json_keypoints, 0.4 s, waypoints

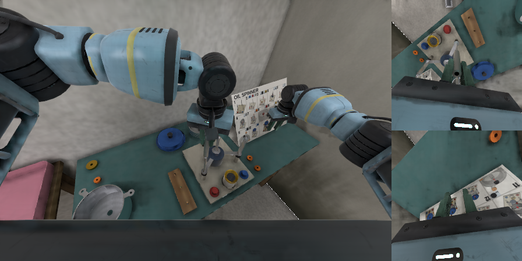R 625 -410 130, 0 -1 -100, -12 99 -1, 29. L 398 -36 308, 1 0 -100, 30 95 1, 17. Base. Camera 146 0 633, 67 0 -74, 0 -100 0
{"right": {"points": [624.8, -408.9, 250.2, 628.0, -434.0, 130.4, 622.1, -385.7, 130.0]}, "left": {"points": [397.1, -36.9, 427.5, 403.5, -18.6, 307.6, 392.4, -54.3, 307.4]}, "base": [0.0, 0.0, 0.000]}

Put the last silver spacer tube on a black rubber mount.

{"right": {"points": [625.3, -409.6, 250.3, 628.1, -434.2, 130.4, 621.8, -385.9, 130.2]}, "left": {"points": [398.9, -38.2, 418.3, 401.1, -28.2, 298.3, 395.2, -47.3, 298.3]}, "base": [0.3, -0.4, 0.000]}
